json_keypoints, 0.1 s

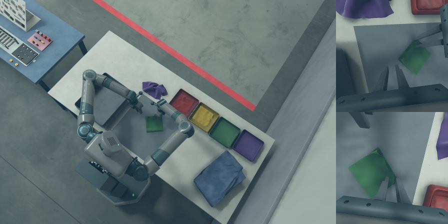R 581 -35 823, -9 0 -100, 100 1 -9, 24. L 501 125 877, 0 -26 -97, 0 -97 26, 24. Base. Camera -36 -429 2976, 30 16 -94, 58 -81 5
{"right": {"points": [591.5, -34.2, 942.7, 558.9, -34.8, 825.2, 602.6, -34.5, 821.3]}, "left": {"points": [501.4, 156.1, 993.0, 501.4, 103.4, 882.9, 501.5, 146.1, 871.4]}, "base": [0.0, 0.0, 0.000]}

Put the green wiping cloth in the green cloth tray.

{"right": {"points": [588.2, -34.9, 944.3, 559.5, -35.2, 825.0, 610.3, -34.8, 823.6]}, "left": {"points": [501.8, 156.1, 992.9, 501.7, 103.4, 882.8, 501.7, 146.1, 871.3]}, "base": [0.1, 0.1, 0.001]}
